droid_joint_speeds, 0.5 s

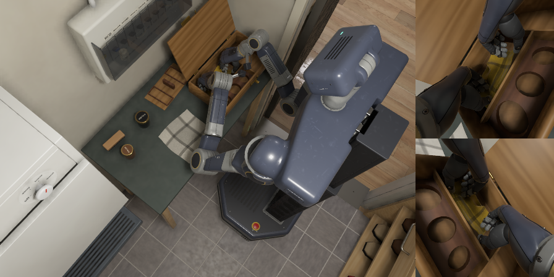R joints -7 14 15 106 14 -93 -32, 456 -186 881, -9 -5 -99, 88 46 -10, 17, tips 15 31 125, 21 63 126, 4 62 126, -13 63 122, -27 64 109. L joints 7 38 -62 91 18 -82 31, 455 -59 880, -9 5 -99, -88 47 10, 16, tips 15 -32 124, 21 -62 125, 4 -62 125, -13 -63 122, -28 -65 110. Torso joints 610. Base. Camera 65 541 2120, 20 -30 -93, -79 -61 3

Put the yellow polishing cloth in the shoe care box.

[0.03, 0.07, 0.02, 0.13, 0.08, -0.09, 0.00, 0.82, 0.000, 0.000, 0.000, 0.000, 0.000, 0.000, 0.000, 0.000, 0.000, 0.000, 0.000, 0.000, 0.000, 0.000, 0.000, 0.02, 0.04, 0.05, 0.16, -0.02, -0.06, 0.01, 0.84, 0.000, 0.000, 0.000, 0.000, 0.000, 0.000, 0.000, 0.000, 0.000, 0.000, 0.000, 0.000, 0.000, 0.000, 0.000, 0.000, 0.000, 0.000, 0.000]
